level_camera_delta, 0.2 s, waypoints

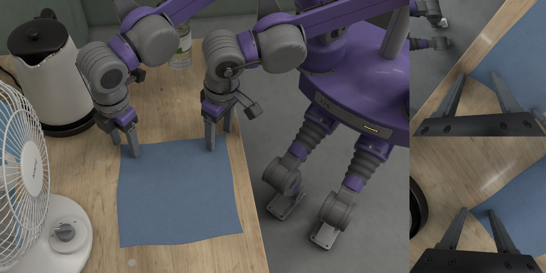R -180 747 516, 1 100 -1, 79 -1 -61, 47. L 25 748 541, -1 100 -2, -61 -2 -79, 54. Camera 761, -1 81 59, 100 1 0

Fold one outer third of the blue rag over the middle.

R502503499500500500483 L496503498501500499483
